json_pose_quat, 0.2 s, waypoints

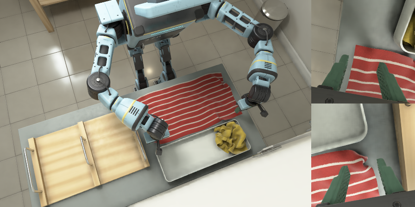R 618 -222 53, 0 0 -100, -2 -100 0, 46. L 623 261 53, 0 0 -100, 0 -100 0, 48. Base. Camera 829 -350 1205, -32 16 -94, 35 94 4
{"right": {"position": [0.618, -0.222, 0.053], "rotation": [0.001, -1.000, 0.009, -0.001], "gripper": 0.046}, "left": {"position": [0.623, 0.261, 0.053], "rotation": [0.001, 1.000, 0.001, 0.002], "gripper": 0.048}, "base": [0.000, 0.000, 0.000]}

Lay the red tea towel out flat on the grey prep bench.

{"right": {"position": [0.609, -0.219, 0.062], "gripper": 0.059}, "left": {"position": [0.613, 0.255, 0.058], "gripper": 0.061}}
